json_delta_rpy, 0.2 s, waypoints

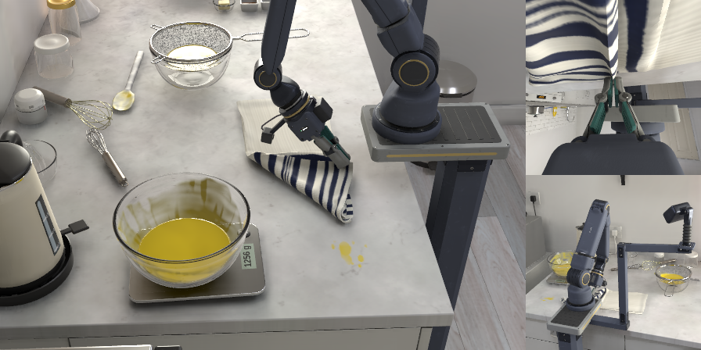R 235 26 33, -63 15 -76, -23 -97 0, 2. Camera 441 1156 879, -4 -79 -62, -100 4 0

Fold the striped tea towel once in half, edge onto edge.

{"arm": {"position": {"x": 3.9, "y": 2.2, "z": 11.0}, "rotation": {"roll": -0.4, "pitch": 0.3, "yaw": -2.0}, "grip": 0.00}}
